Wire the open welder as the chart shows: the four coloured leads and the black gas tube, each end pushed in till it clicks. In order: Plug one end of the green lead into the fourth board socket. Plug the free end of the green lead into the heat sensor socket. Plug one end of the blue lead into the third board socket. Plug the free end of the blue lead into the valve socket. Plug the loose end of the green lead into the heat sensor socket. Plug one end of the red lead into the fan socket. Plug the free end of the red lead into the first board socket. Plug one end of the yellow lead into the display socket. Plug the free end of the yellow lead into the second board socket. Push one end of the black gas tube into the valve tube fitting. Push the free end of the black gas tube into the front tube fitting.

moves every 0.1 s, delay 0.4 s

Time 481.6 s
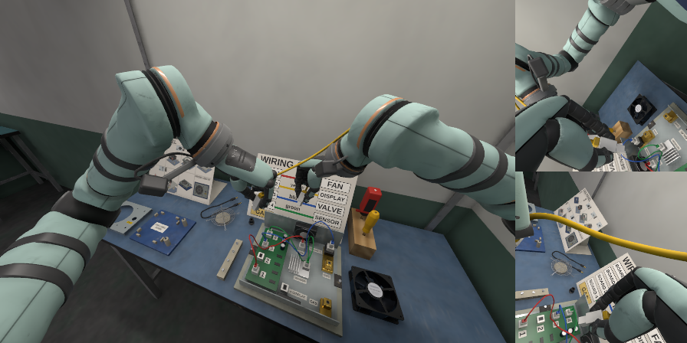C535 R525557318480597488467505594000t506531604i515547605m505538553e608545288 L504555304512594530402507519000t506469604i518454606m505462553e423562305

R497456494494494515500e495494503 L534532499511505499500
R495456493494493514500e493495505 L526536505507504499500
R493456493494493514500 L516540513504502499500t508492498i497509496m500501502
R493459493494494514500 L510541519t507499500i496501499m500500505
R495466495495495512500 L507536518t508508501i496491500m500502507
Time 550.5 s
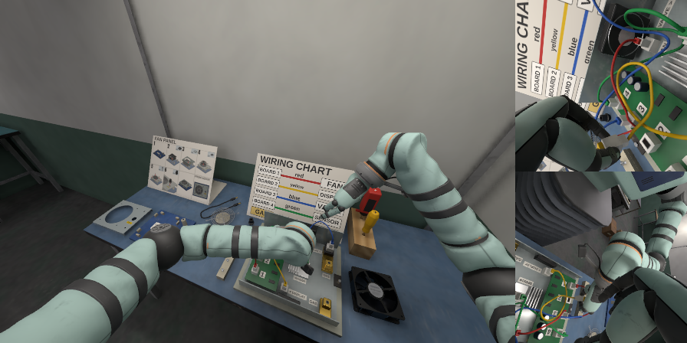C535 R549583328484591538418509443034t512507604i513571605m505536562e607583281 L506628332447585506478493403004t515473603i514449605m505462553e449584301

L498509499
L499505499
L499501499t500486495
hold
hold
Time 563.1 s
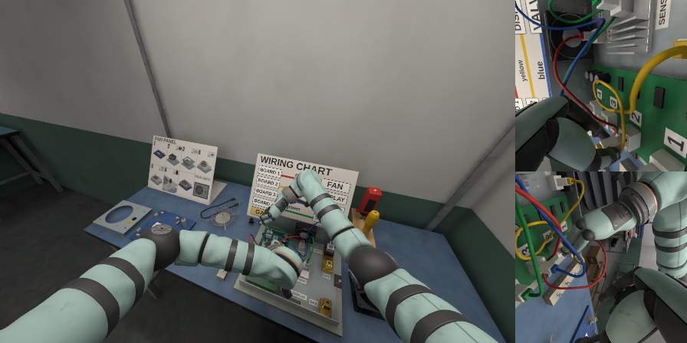C535 R506621356439572533451498413034t512507604i513571605m505536562e562592294 L504641333438574528448488415004t514472604i514449605m505462553e448584301

hold
L499500500
hold
L500501499
L500502499
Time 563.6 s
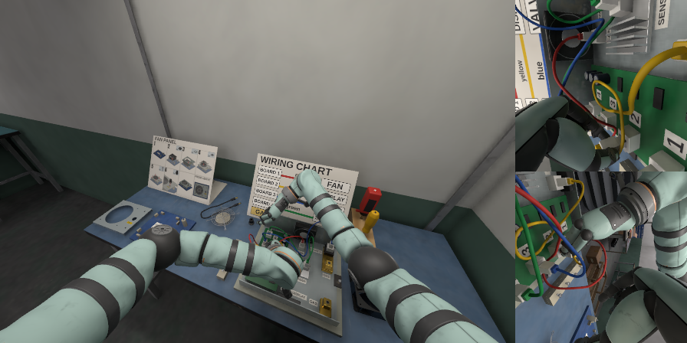C535 R506621356439572533451498413034t512507604i513571605m505536562e562592294 L504641333438574528448488415004t513473604i513450605m505462553e448584301

hold
L499503499t502484495i503517494
hold
hold
L499502498
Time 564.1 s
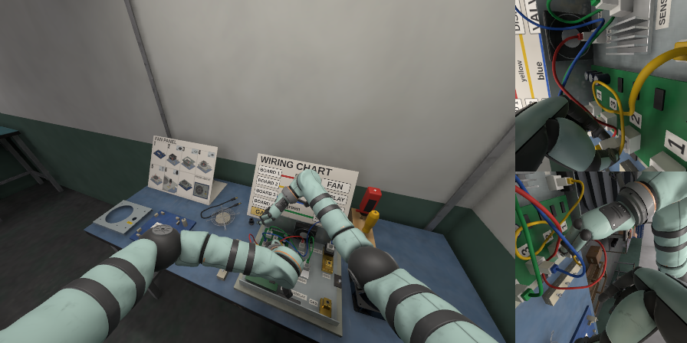C535 R506621356439572533451498413034t512507604i513571605m505536562e562592294 L504641333438574528448488415004t512473604i513450605m505462553e448584301

L499502498t503483494i501517492
hold
L499501498
L499499498
L499499499
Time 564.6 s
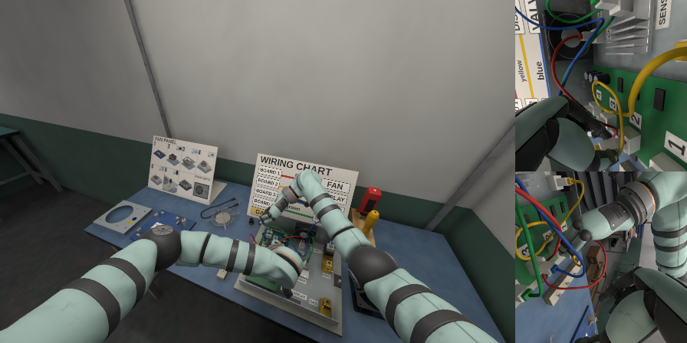C535 R506621356439572533451498413034t512507604i513571605m505536562e562592294 L504641333438573528448489415004t511473604i516450606m505462553e448584301

L499498499
L499497499
hold
hold
L500498498
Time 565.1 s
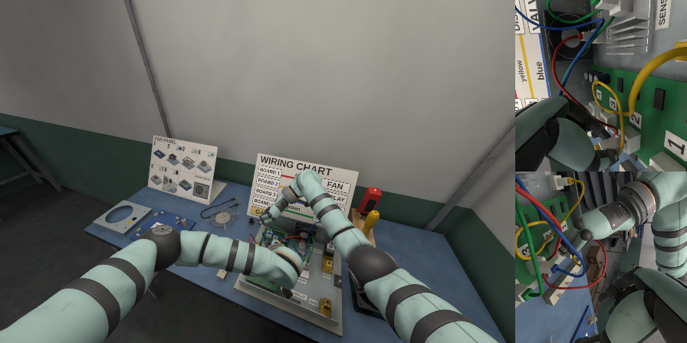C535 R506621356439572533451498413034t512507604i513571605m505536562e562592294 L504641333438574528448488415004t512473604i515450605m505462553e448584301

hold
hold
L499498499
hold
L499498499502498500500
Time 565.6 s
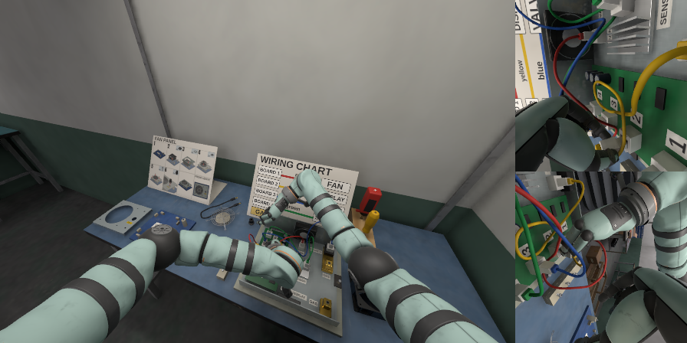C535 R506621356439572533451498413034t512507604i513571605m505536562e562592294 L504640333438574528448488415004t511473604i515450605m505462553e448584301

L500498498505496499500
L500498498507495499500
L500498498507495500500
L501498498507495500500e508504498
L501498497507495499500
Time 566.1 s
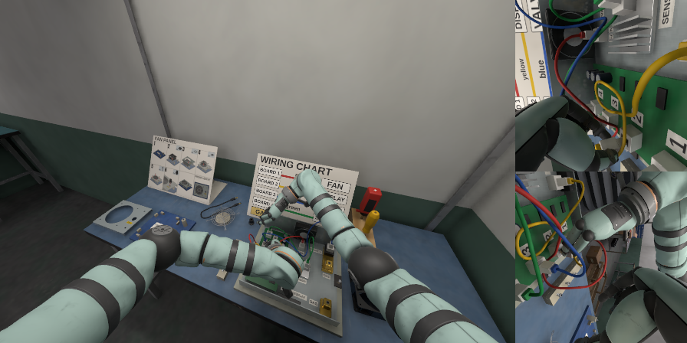C535 R506621356439572533451498413034t512507604i513571605m505536562e562592294 L504640333438573528451492414004t511473604i515450605m505462553e448584300

L500499498506496499500
L500499498505496500500
hold
L499499499
hold
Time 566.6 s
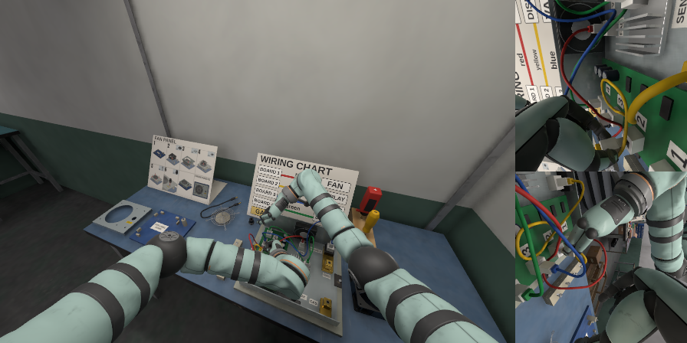C535 R506621355439572533451498413034t512507604i513571605m505536562e562592294 L505640332436570531459503409004t511473604i515450605m505462553e451588298

hold
hold
L500499499501496499500
L500499500502494499500
L500499499502496499500
L500499499
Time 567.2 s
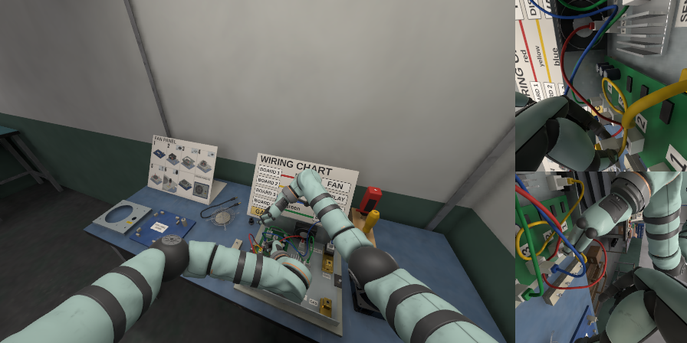C535 R506621355439572533451498413034t512507604i513571605m505536562e562592294 L505640332435569532461505408004t511473604i515450605m505462553e452589298

hold
L500499499t504483494i501517493
hold
hold
hold
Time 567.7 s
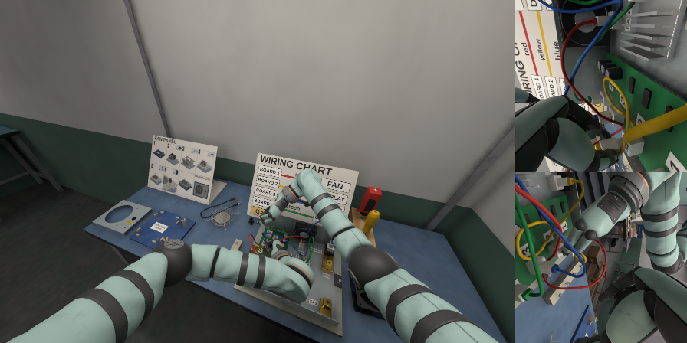C535 R506621355439572533451498413034t512507604i513571605m505536562e562592294 L505640332434569529467508406004t511473604i515450605m505462553e454591296

hold
L499498498
hold
L499499498
hold
hold
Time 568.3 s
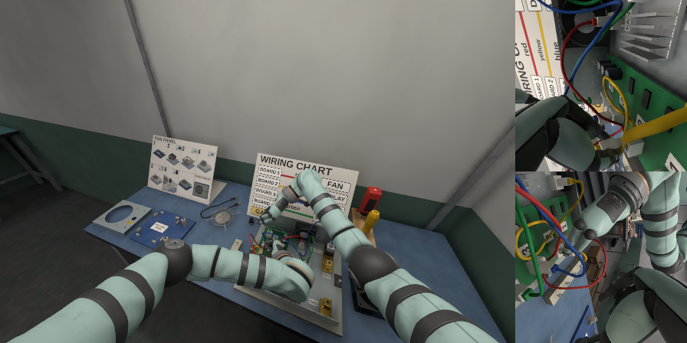C535 R506621355439572533451498413034t512507604i513571605m505536562e562592294 L505640332434569529467508406004t512473604i513450605m505462553e454591296

L499499499
hold
Lt502482494
hold
hold
hold
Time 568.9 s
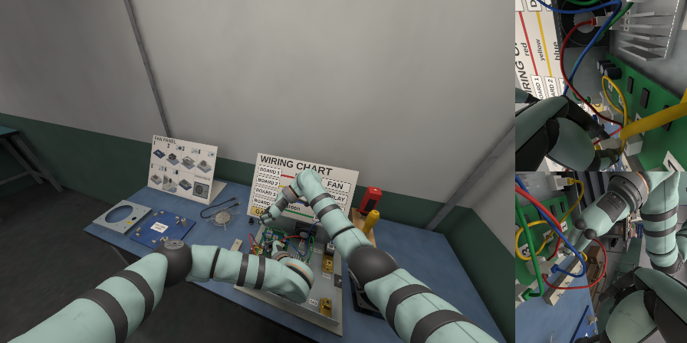C535 R506621355439572533451498413034t512507604i513571605m505536562e562592294 L505641332434569529467508406004t512473604i513450605m505462553e454591296

L499499498
hold
L499500499
hold
L500500499
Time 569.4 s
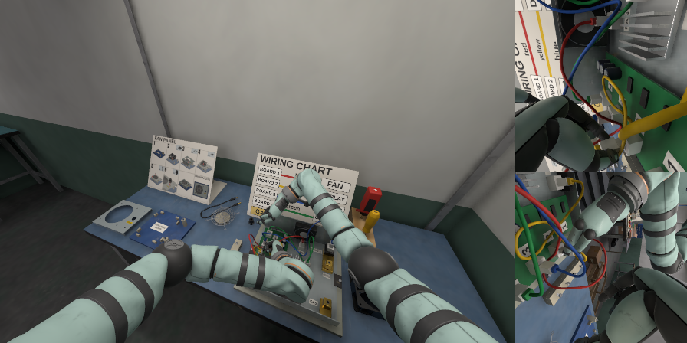C535 R506621355439572533451498413034t512507604i513571605m505536562e562592294 L505641332434569529467508406004t511473604i513450605m505462553e454591296

hold
L499500499
hold
hold
hold
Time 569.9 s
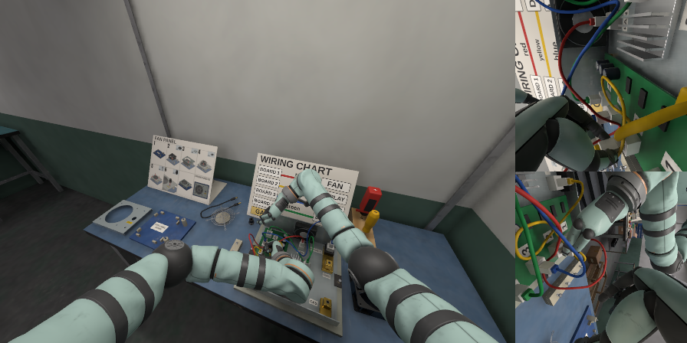C535 R506621355439572533451498413034t512507604i513571605m505536562e562592294 L505641332434569529467508406004t511473604i513450605m505462553e454591296

L498500499
L498501499
L498501499
L498501499
L499501499
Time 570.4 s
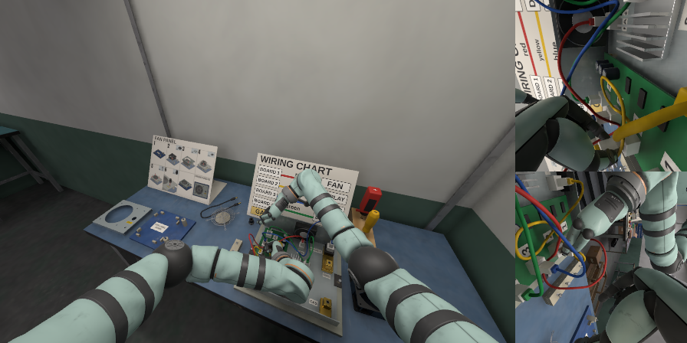C535 R506621355439572533451498413034t512507604i513571605m505536562e562592294 L505641332434569529467508406004t510473604i513450605m505462553e454591296

hold
hold
L498501499t504480493i504521492
L498502499t504477491i504523490
L498503498i504524489
